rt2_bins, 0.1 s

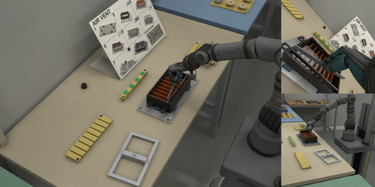R 485 -26 949, 3 0 -100, 100 0 3, 0, tips 11 32 105, 20 43 106, 5 46 105. Base. Camera 76 924 1922, 36 -60 -71, -86 -50 -2

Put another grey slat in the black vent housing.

0 128 128 127 129 128 123 255 128 128 128 128 128 128 128 128 128 128 128 128
